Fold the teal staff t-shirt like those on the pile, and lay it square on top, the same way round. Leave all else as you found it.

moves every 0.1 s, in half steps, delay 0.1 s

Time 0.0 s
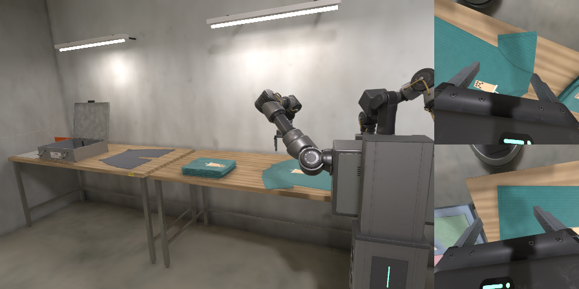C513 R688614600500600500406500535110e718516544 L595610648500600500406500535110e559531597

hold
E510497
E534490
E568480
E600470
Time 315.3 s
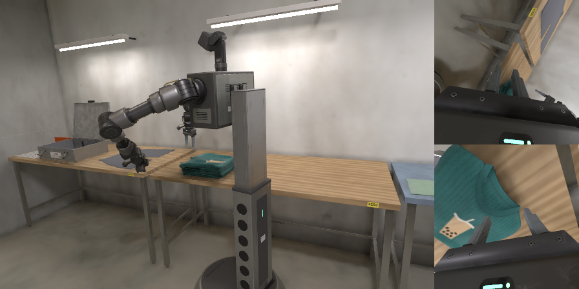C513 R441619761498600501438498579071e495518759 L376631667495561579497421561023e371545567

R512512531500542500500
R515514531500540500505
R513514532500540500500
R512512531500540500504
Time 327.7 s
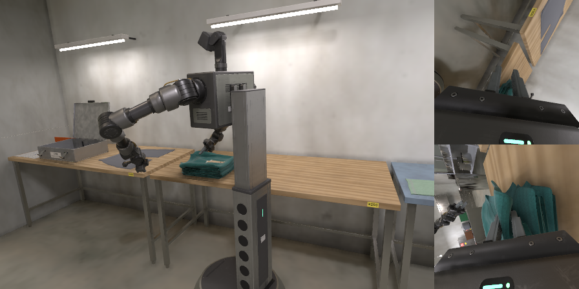C513 R457641765433553447525582551020e533558758 L376631667495561579497421561023e371545567

R499500498488506511500
R499500498490504507500
hold
hold
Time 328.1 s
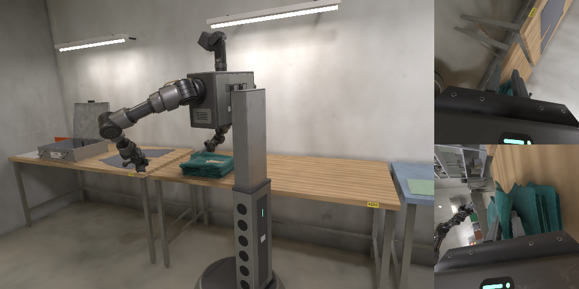C513 R457641765429546446522587545020e533561757 L376631667495561579497421561023e371545567

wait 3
R499500498
hold
hold
R499500498498500501503
R497502500
R496502501498500504506
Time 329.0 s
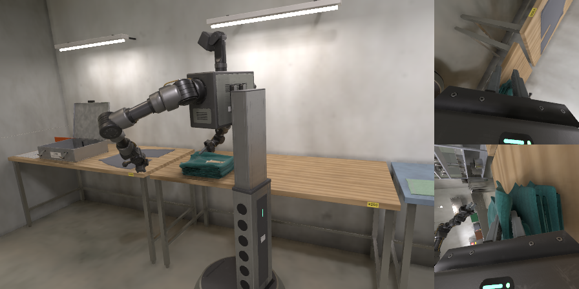C513 R456641765429545446522587544022e532561756 L376631667495561579497421561023e371545567

R492502503498502504500
R490502503
R486502505498502501500
R486500505498502501500
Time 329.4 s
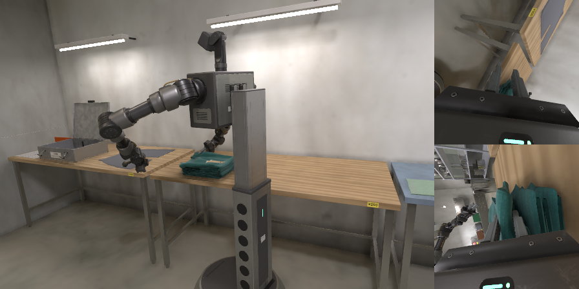C513 R455641765428543446520588543026e529563755 L376631667495561579497421561023e371545567

R487500507
R487500507501502502500
R489500505501502502500
R490500507
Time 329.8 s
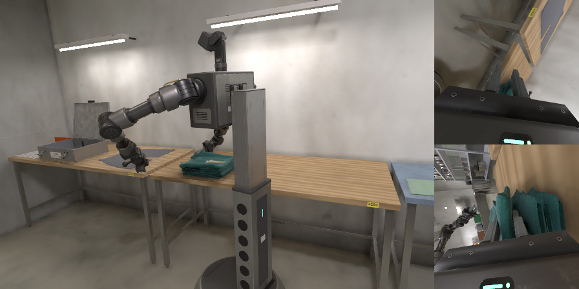C513 R452641767427542447520588543026e526564754 L376631667495561579497421561023e371545567

R490500507501502502500
R489500508
R489500508503502500500
R489498508502502499500
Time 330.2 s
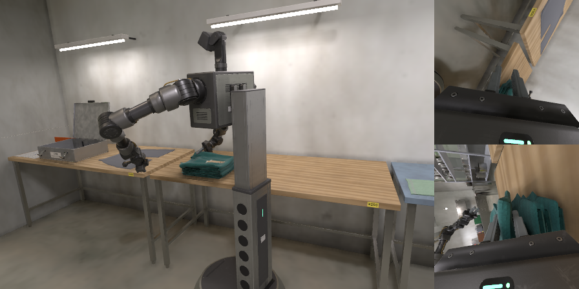C513 R450641768426542448520588543026e523564753 L376631667495561579497421561023e371545567

R490498510502502499500
R491500509
R491500509503502500500
R491500509
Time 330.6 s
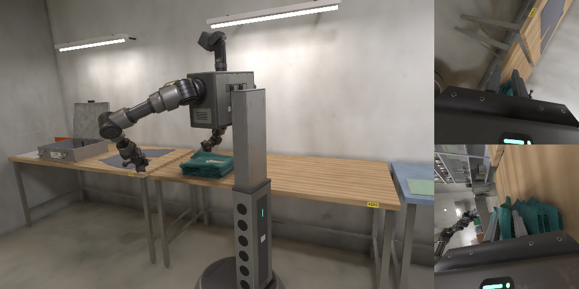C513 R448641770426543449521588544026e520564752 L376631667495561579497421561023e371545567

R491500511504502499500
R493500510504502499500
R490498510
R491498509503502500500
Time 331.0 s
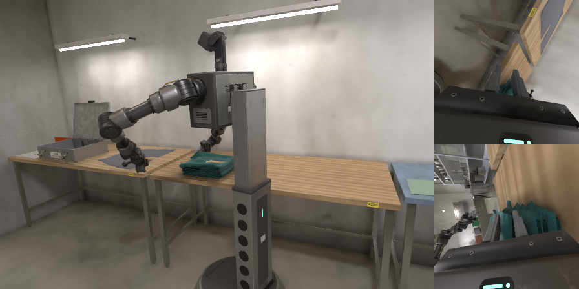C513 R447641772425545451522586546026e518564752 L376631667495561579497421561023e371545567

R493498510504502499500
R494498512506502498500
R494498512
R494498512503502498500
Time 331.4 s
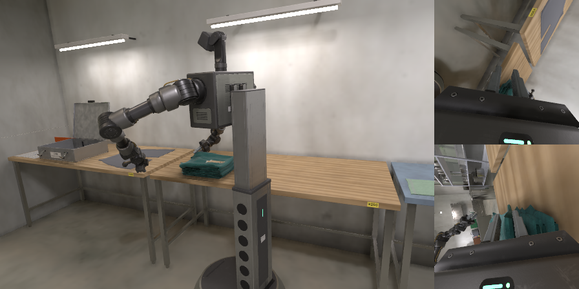C513 R445641774425546453523585548026e517564752 L376631667495561579497421561023e371545567

R494498512504502499500
R494496512506502498500
R495498511506500498500
R495496511506500498500
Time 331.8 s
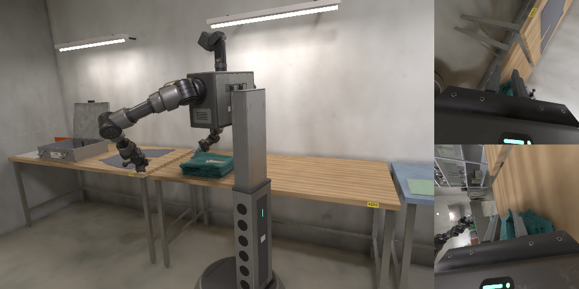C513 R444640776425549456524583550026e516563752 L375631667495561579497421561023e371545567

R495496511508500497500
R495496511508500497500
R497496512506500495500
R497496512506500495500
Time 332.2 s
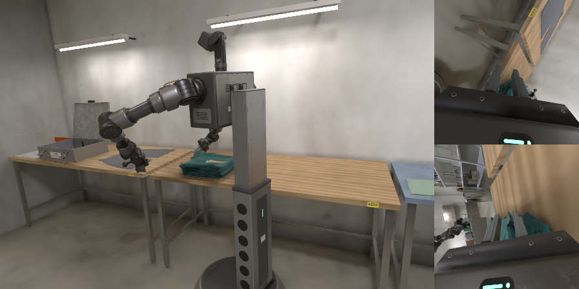C513 R443640778426552458525580554026e515561753 L376631667495561579497421561023e371545567

R495494511508500497500
R497494510509500496500
R497492510508500494500
R499490508508500494500
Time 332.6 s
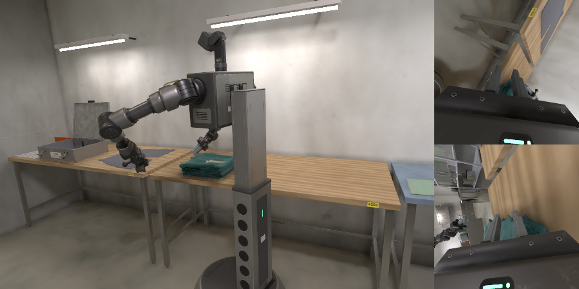C513 R442639780427556461528576558026e517558755 L375631667495561579497421561023e371545567

R499490508508498494500
R497490507508498494500
R497492507506498495500
R499492506506500495500
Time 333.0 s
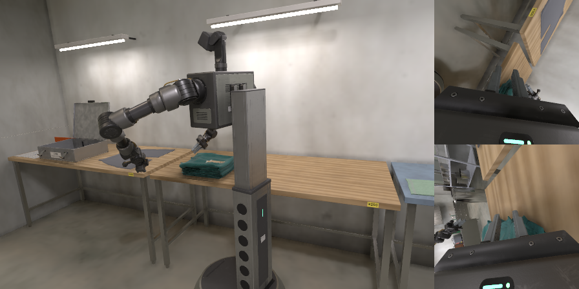C513 R441637782430561463530572562026e518555758 L376631667495561579497421561023e371545567

R499490506508500494500
R501488504508498494500
R502488503508498494500
R502488503508498494500
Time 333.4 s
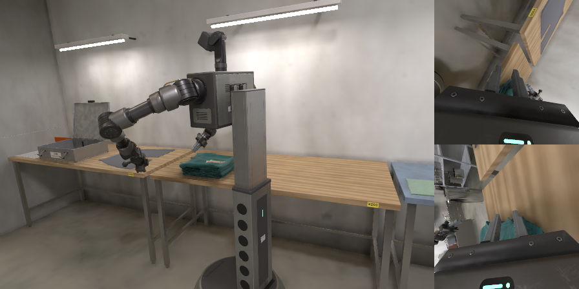C513 R441635783432565466532568566026e521551760 L376631667495561579497421561023e371545567

R500488503508498494500
R500488503508498494500
R501490504508498494500
R500488503505498494500
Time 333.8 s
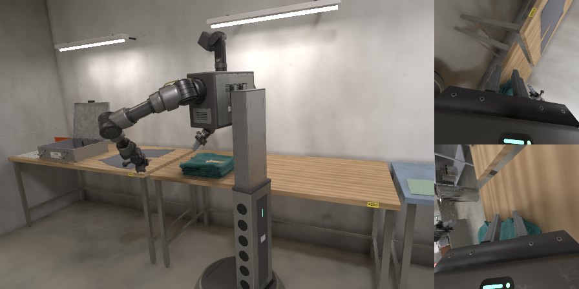C513 R442633784435570469534563570026e523548762 L376631667495561579497421561023e371545567

R500488500505498494500
R500488500507498493500
R503488500508498494500
R501488502506498495500
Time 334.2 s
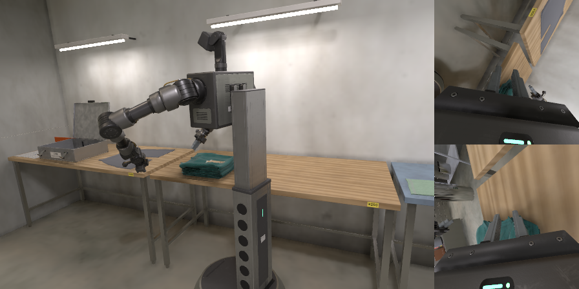C513 R441631784439574471536558573026e523545763 L376631667495561579497421561023e371545567

R503490500505498494500
R500490500505498494500
hold
R500496500
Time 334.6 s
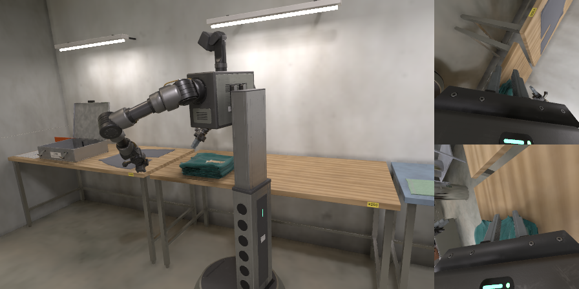C513 R442629784442577474537553576026e524542764 L376631667495561579497421561023e371545567

hold
hold
hold
R506498505500500500504
R514496509498500501509
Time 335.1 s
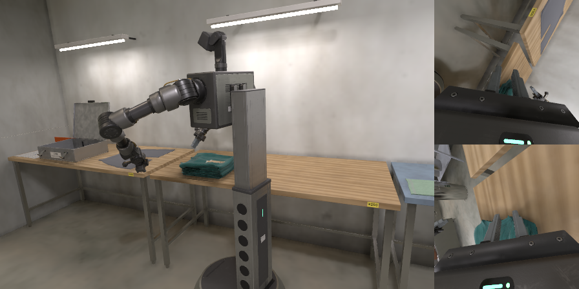C513 R442628784442577474537553576026e524542764 L376631667495561579497421561023e371545567

R522496514496500501500
R529496513494500502512
R538494515494498502500
R547494513494498502507
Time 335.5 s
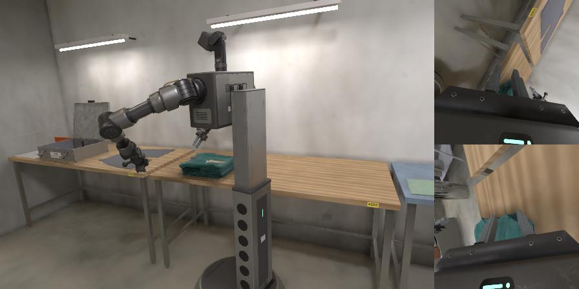C513 R447627787442576471536556575041e526542765 L376631667495561579497421561023e371545567

R552494507492498503500
R558494502492500503507
R566494496492500503500
R573494494491500501505
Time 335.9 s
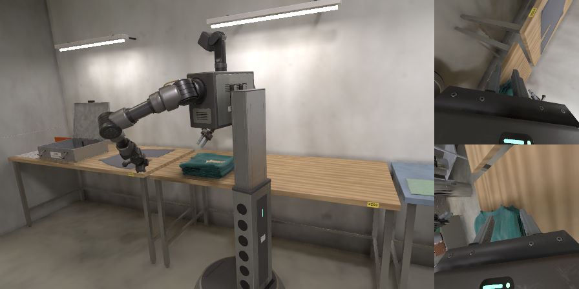C513 R458626788440573467535560572055e535541766 L375631667496561579497421561023e371545567

R575496488491498501500
R574496486492498503500
R573496482494498502500
R569498480494500502500
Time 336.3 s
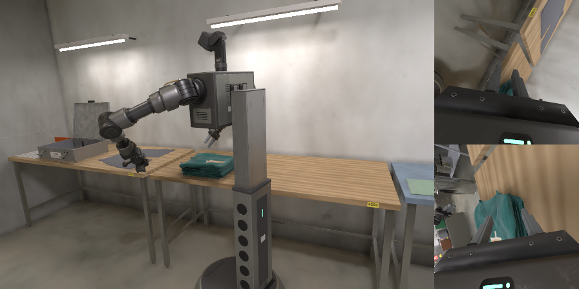C513 R473626786440571463533564569060e548539766 L376631667496561579497421561023e371545567

R561498478494500502500
R550498484
R530498491
R512500496498498501500
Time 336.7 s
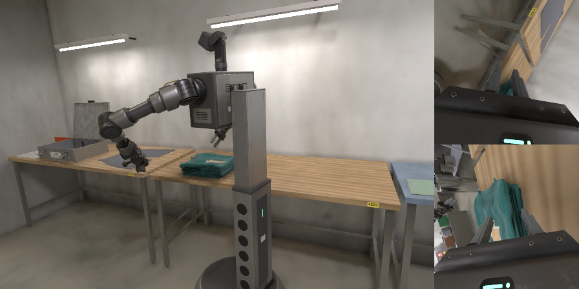C513 R483625783439569462533566567060e558538765 L376631667495561579497421561023e371545567

hold
hold
hold
R506490498502500496504 L503494498498504501508
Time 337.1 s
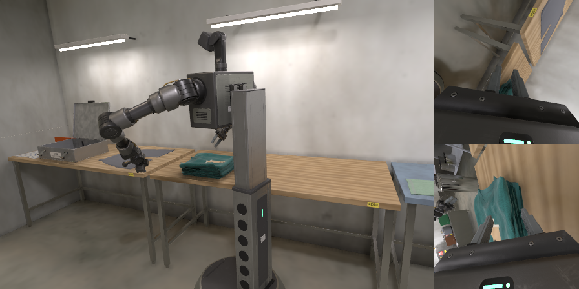C513 R483625783439569461532567567060e557538765 L375631667495561579497421561023e371545567

R513482498504498492511 L508486494496508501519
R522472496506496488500 L510480493493512500500
R526468496507494485514 L513478491491514501521
R531462495507494483500 L513474488490516503500
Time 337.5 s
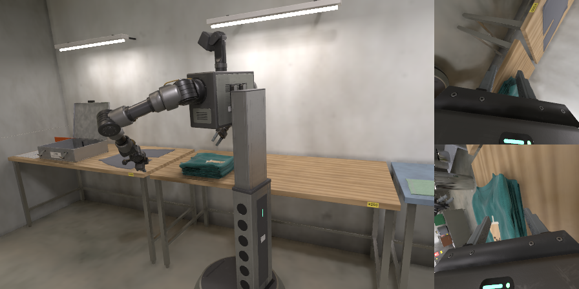C513 R487621782445574462535562570079e561533766 L377628666500564577502423564055e369541567

R534460495509494481509 L515472487490518503516
R538458495510492480500 L515470487488518501500
R541458495509492479509 L518468487488520501518
R544458496509492479500 L518466487487520502500
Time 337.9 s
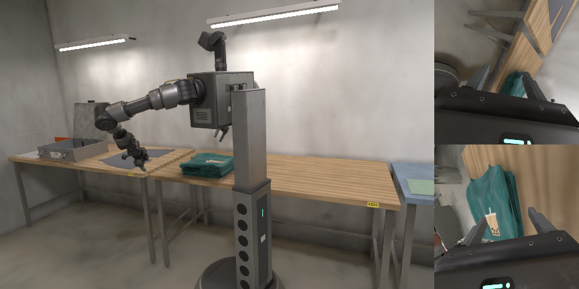C513 R494613781457583465539552576098e565525766 L380622664508570571511429569085e367533566

R545458494509492479509 L517466485487522502518
R547460493511492477500 L517466485487522502500
R547462493511492477503 L517466485487520502509e496470501
R545466494509492479500 L517468485488520501500e497474502
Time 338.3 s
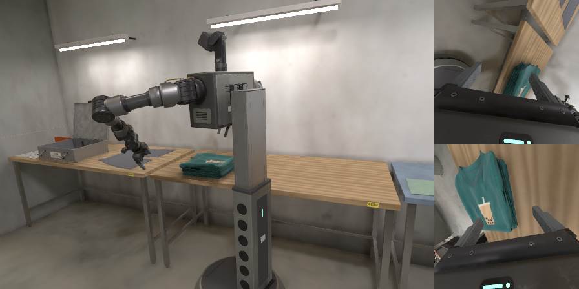C513 R503605780471591470542540581110e569519766 L384615661517576563523435573110e366525567

R544470496509492481500 L517470485488518501500
R541474495509494481500 L513472488490518503500
R536476496507494483500 L513474491491516501500
R532480497505494486500 L511478492493514500500
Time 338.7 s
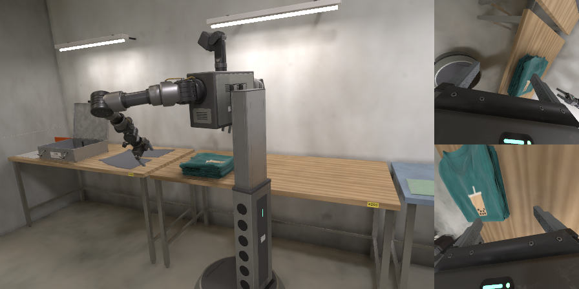C513 R511599780484595475543530585110e571516765 L386610658523580555532440574110e365519568

R525486497505496489500 L508484494493510500500
R515492497 L504490495
R506496498 L502496499498502501500
hold
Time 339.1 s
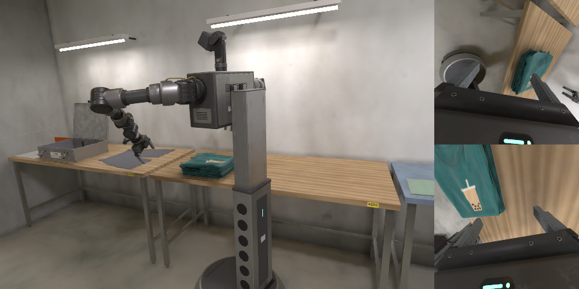C513 R515598779489597477543526587110e572515765 L387608657525582552535443574110e365516569

L500500500
hold
hold
hold
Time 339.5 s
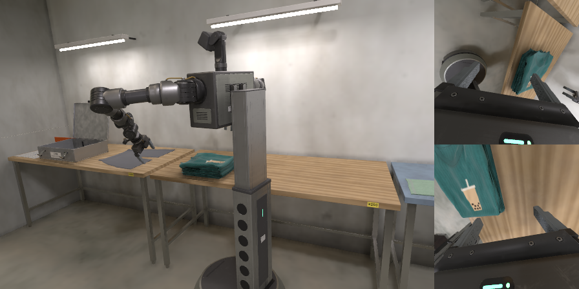C513 R515597779489597477543526587110e572515765 L387608657525582552536443574110e365516569

hold
hold
hold
hold
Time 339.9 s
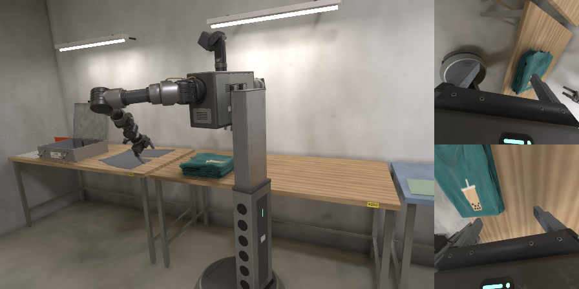C513 R515597779489597477543526587110e572515765 L387608657525582552536443574110e365516569

done
